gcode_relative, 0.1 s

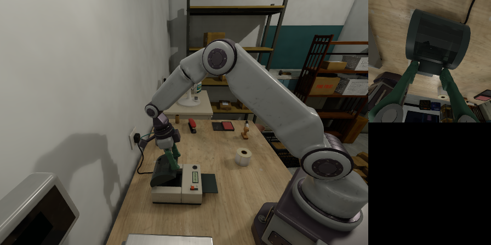R 400 132 168, -19 -19 -96, 71 -71 0, 50. Camera 66 398 572, 64 -59 -50, -68 -73 0

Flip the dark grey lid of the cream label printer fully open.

G91 G1 X11.7 Y11.8 Z10.4 A1.0 B-0.9 C-0.1 S45.4
